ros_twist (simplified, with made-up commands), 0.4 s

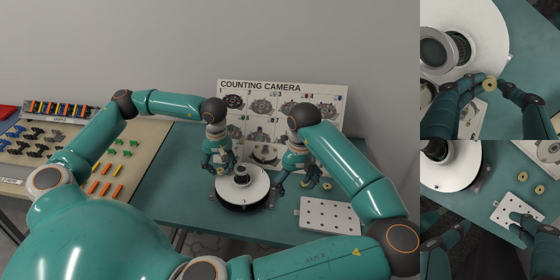R 483 -240 136, 1 0 -100, 82 -57 1, 67, tips 0 -43 145, 12 41 146, -12 41 146. L 475 5 83, 1 1 -100, -75 66 0, 18, tips 0 19 145, 12 -15 146, -12 -16 146. Base. Camera -59 -406 789, 59 48 -65, 57 -82 -9

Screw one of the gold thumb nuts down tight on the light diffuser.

right_twist: {linear: {x: 0.000, y: 0.000, z: 0.000}, angular: {x: 0.00, y: 0.00, z: 0.00}}
right_gripper: {position: 0.068}
right_thumb: {thumb_x: 0.000, thumb_y: 0.000, thumb_z: 0.000}
right_index: {index_x: 0.000, index_y: 0.000, index_z: 0.000}
right_middle: {middle_x: 0.000, middle_y: 0.000, middle_z: 0.000}
left_twist: {linear: {x: -0.002, y: 0.000, z: -0.003}, angular: {x: -0.02, y: 0.00, z: 0.22}}
left_gripper: {position: 0.017}
left_thumb: {thumb_x: 0.000, thumb_y: 0.032, thumb_z: 0.011}
left_index: {index_x: 0.000, index_y: -0.024, index_z: 0.009}
left_middle: {middle_x: 0.000, middle_y: -0.026, middle_z: 0.009}
cmd_vel: {linear: {x: 0.000, y: 0.000}, angular: {z: 0.000}}
